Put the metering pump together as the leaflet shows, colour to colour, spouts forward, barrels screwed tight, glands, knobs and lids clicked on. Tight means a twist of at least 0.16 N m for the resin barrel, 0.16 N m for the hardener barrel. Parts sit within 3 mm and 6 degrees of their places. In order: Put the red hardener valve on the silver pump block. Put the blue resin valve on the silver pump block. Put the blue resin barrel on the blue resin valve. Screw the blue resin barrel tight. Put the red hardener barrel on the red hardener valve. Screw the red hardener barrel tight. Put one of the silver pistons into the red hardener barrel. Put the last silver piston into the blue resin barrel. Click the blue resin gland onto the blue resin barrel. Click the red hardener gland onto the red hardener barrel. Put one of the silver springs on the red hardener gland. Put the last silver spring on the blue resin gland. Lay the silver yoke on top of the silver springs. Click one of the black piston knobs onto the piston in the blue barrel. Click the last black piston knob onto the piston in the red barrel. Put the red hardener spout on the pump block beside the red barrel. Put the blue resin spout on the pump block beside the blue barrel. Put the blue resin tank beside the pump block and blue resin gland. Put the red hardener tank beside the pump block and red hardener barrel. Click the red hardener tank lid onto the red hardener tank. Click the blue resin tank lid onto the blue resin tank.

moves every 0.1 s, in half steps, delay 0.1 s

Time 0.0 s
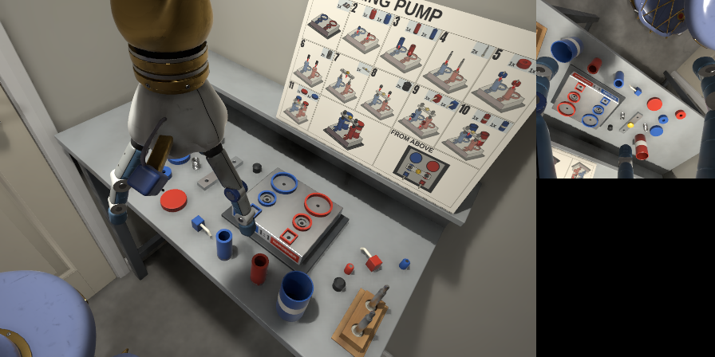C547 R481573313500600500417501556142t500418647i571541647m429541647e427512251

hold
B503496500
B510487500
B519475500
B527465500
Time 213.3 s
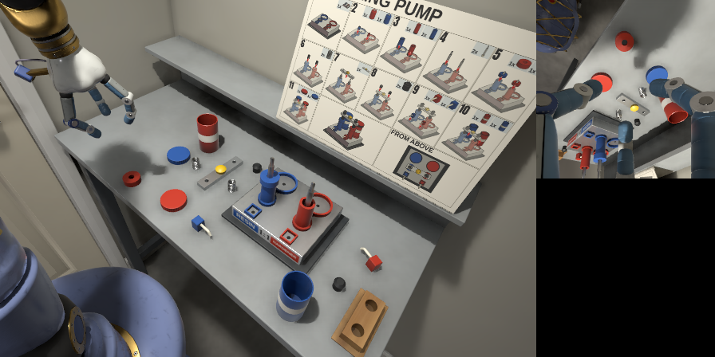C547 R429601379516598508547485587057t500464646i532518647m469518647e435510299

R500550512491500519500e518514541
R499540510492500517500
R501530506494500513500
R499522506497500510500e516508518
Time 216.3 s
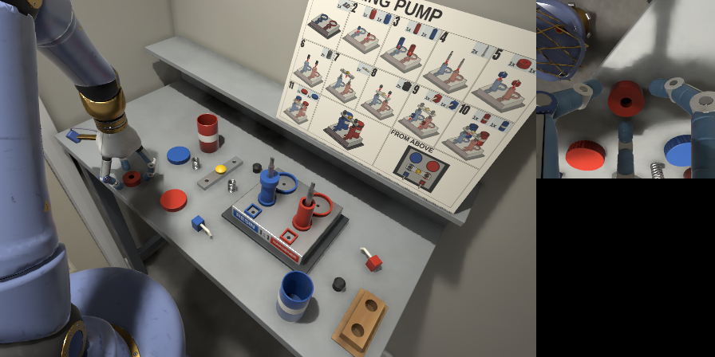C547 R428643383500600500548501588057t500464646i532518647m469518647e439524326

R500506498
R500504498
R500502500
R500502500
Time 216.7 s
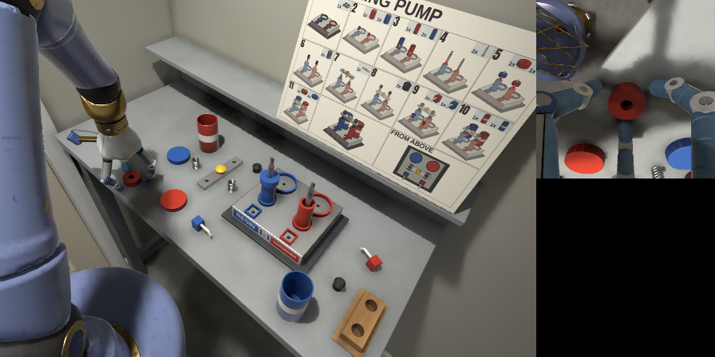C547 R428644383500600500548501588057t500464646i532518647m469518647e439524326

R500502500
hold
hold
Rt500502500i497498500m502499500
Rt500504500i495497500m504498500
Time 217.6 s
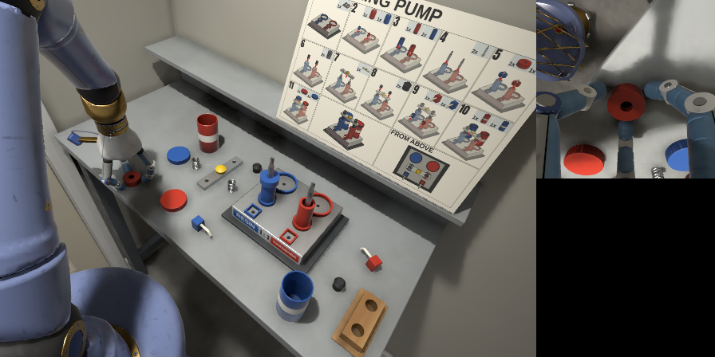C547 R428645383500600500548501588046t500469646i526515647m473516647e439524327

Rt500504500i495497500m504497500
Rt500504500i495497500m504497500
Rt500504501i495497500m505498500
Rt500504499i493496497m507497498
Rt500515493i479488488m521488489
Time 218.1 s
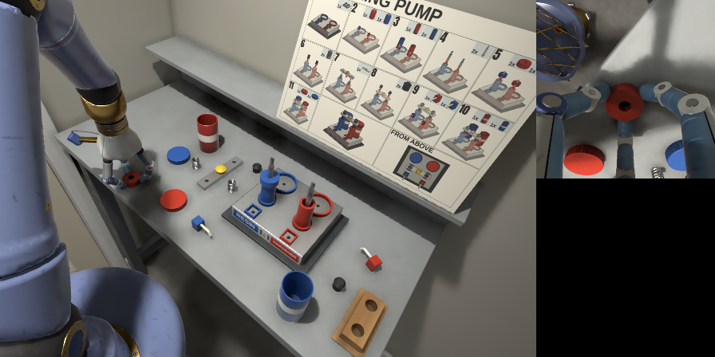C547 R428645383500600500548501588037t500473647i522512648m476513647e439524327

Rt500526486i467481477m532481478
Rt500528484i465480474m535480475
hold
hold
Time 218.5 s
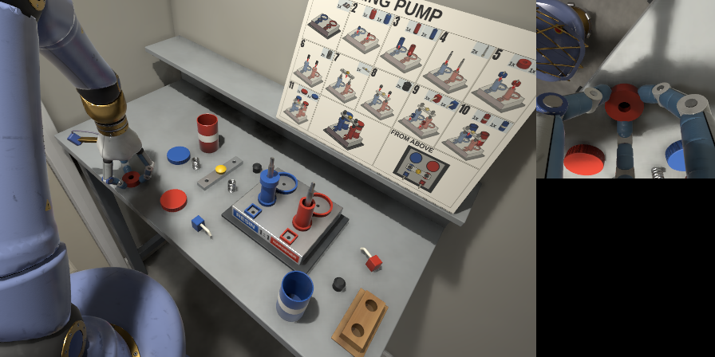C547 R428645383500600500548501588033t500475646i520512646m478512646e439524327

R500494500t500526486
R500486500500502500500
R500474500
R502462500500502500500
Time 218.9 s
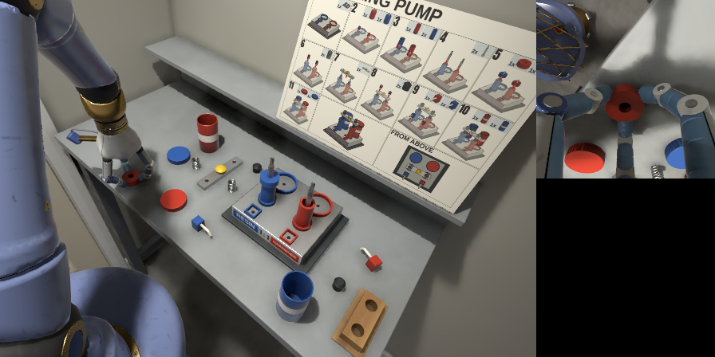C547 R428643383500600500549500587033t500476645i520512646m478512646e439524326

R502446500500502500500
R500436500500504500500
R502426498
R509422495498504500500
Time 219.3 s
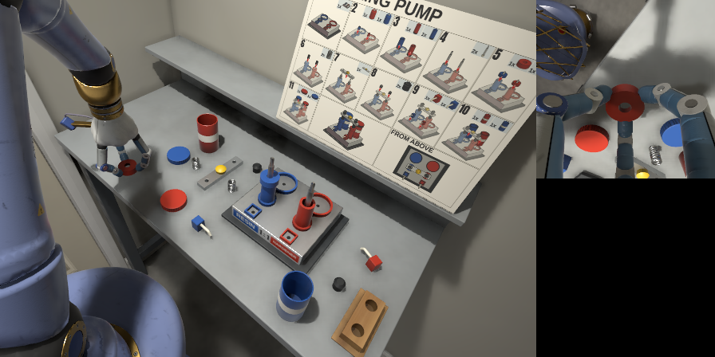C547 R428633383499600500550500586033t500476645i520512646m478512646e440520320

R522422489498504500500
R532428484498504500500
R545436478500504500500
R554446473500506500500i467479475m535482476
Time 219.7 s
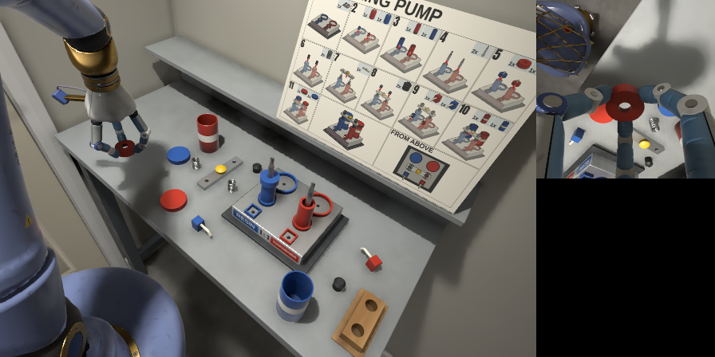C547 R432616381499600500553500585033t500476645i520512646m478512646e442514310

R561458468498506500500
R565466467498504500500
R569470467498504500500
R571470466498504498500
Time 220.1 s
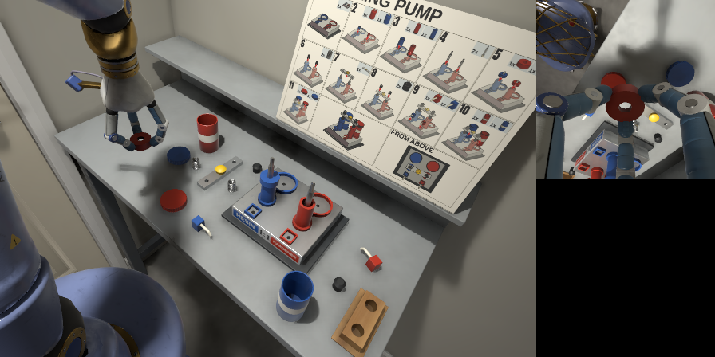C547 R445607375499600500556500583033t500476645i520512646m478513646e445511300

R571470466498504498500
R570470465498504500500
R569470467500504500500
R570470465500506500500
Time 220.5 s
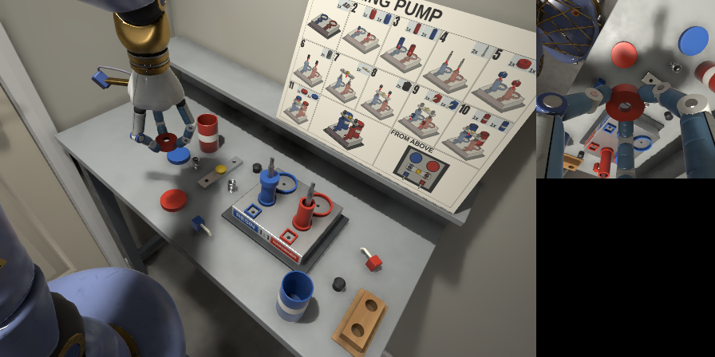C547 R460600367499600500558501581033t500476645i520512646m478513646e446509293

R570472465
R573476468498504498500
R575480470498504498500
R575484472498506500500
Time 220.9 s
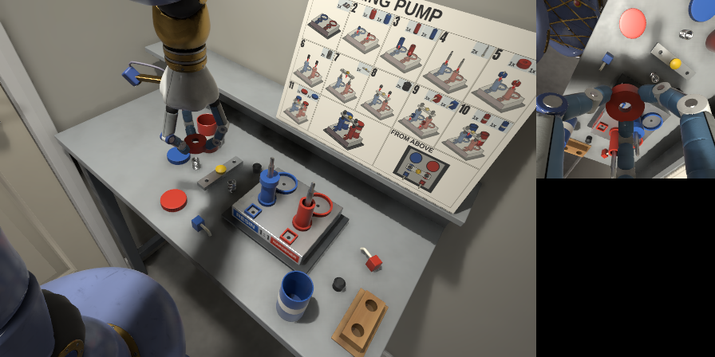C547 R476594360499600500561500579033t500476645i520511646m478513646e448508288

R578488475
R580494475500504498500
R580496477500504498500
R580498479500504498500
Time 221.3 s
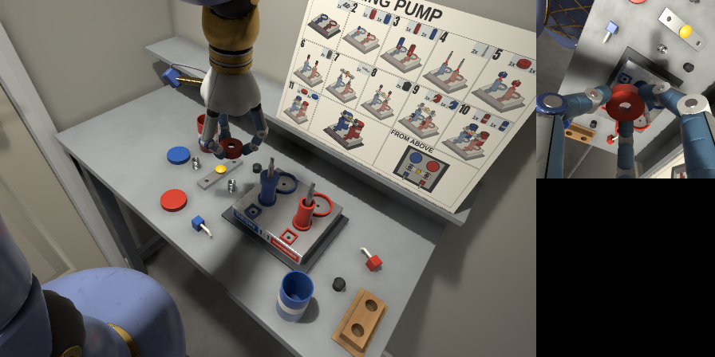C547 R492592355499600500563501577033t500476645i520511646m478513646e450508288

R581502481498506500500
R579504481498506500500i465481475m534480476
R579502481500504498500
R577502481500504498500
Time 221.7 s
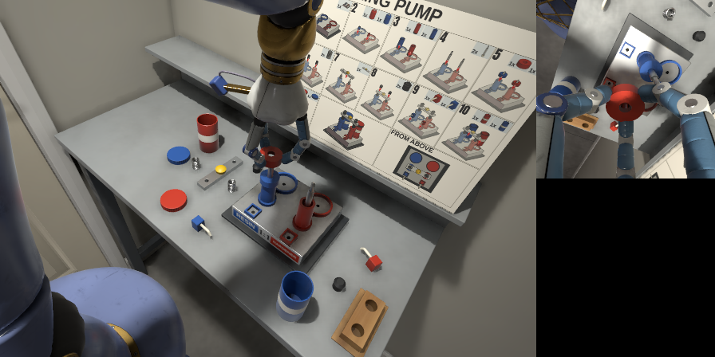C547 R510592351499600499566501575033t500476645i520512646m478513646e456510294

R573506482500504498500
R564512487500504498500
R542522490
R519530495500502498500
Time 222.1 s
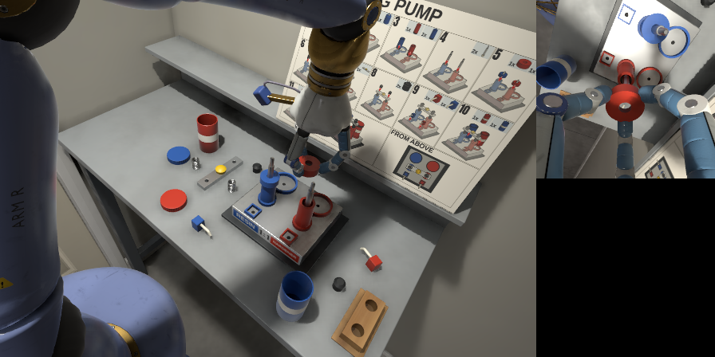C547 R525593347499600500568501573033t500476645i520512646m478512646e463513299

R506526499
R500518500500502500500
hold
hold
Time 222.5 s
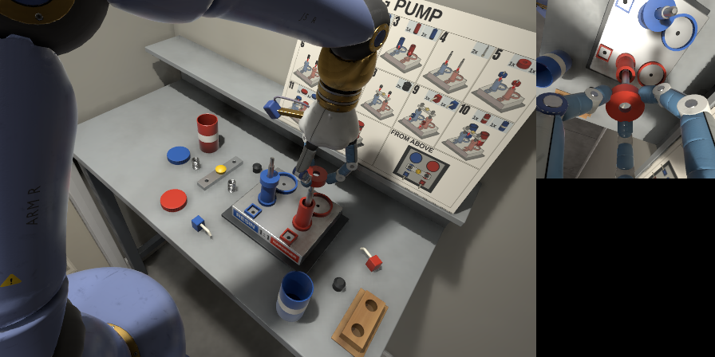C547 R528599347499600499569501572033t500476645i520512646m478512646e465514300

hold
R500500500
Rt500525487i467479475m535482475
R500502500502500498500
R500504500
